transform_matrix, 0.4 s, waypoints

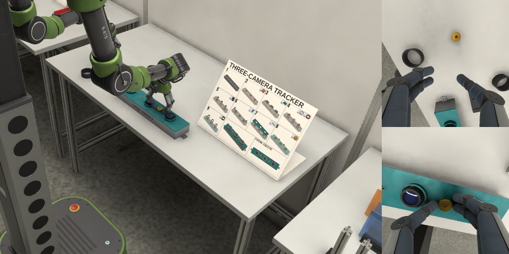R 470 -106 62, 2 -1 -100, 35 -94 1, 29, tips 0 -23 145, 12 22 147, -12 23 147. L 516 314 103, 0 0 -100, 93 -36 0, 43, tips 0 31 145, 12 -30 146, -12 -30 147. Base. Camera -489 -1139 1123, 58 51 -63, 71 -70 8
right matrix: 0.937 0.348 0.015 0.470 0.348 -0.937 -0.006 -0.106 0.012 0.011 -1.000 0.062; gripper: 0.029; thumb: 0.000 -0.023 0.145; index: 0.012 0.022 0.147; middle: -0.012 0.023 0.147
left matrix: 0.363 0.932 0.000 0.516 0.932 -0.363 -0.002 0.314 -0.001 0.001 -1.000 0.103; gripper: 0.043; thumb: 0.000 0.031 0.145; index: 0.012 -0.030 0.146; middle: -0.012 -0.030 0.147
base: 0.000 0.000 0.000

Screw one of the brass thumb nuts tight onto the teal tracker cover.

right matrix: 0.125 0.992 0.004 0.469 0.992 -0.125 -0.001 -0.106 0.000 0.004 -1.000 0.062; gripper: 0.030; thumb: 0.000 -0.024 0.145; index: 0.012 0.023 0.147; middle: -0.012 0.022 0.147
left matrix: 0.363 0.932 -0.001 0.515 0.932 -0.363 -0.002 0.314 -0.002 0.000 -1.000 0.103; middle: -0.012 -0.030 0.146
